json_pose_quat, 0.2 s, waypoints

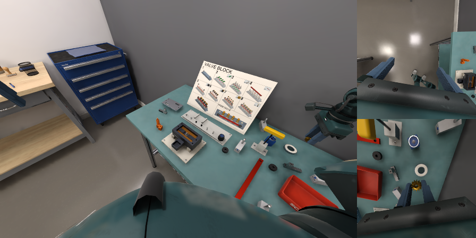R 305 -620 977, 0 -1 -100, 82 -57 0, 26. L 403 400 1209, 24 8 -97, 34 -94 0, 110. Base. Head -10 45. Camera 109 -14 1392, 70 -12 -71, -17 -98 0
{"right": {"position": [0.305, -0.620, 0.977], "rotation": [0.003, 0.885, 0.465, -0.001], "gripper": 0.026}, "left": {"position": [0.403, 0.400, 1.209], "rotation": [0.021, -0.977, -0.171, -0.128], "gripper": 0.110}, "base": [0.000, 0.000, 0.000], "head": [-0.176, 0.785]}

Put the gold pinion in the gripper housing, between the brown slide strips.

{"right": {"position": [0.310, -0.575, 1.008], "rotation": [-0.001, 0.885, 0.466, 0.000], "gripper": 0.001}, "left": {"position": [0.403, 0.400, 1.210]}}
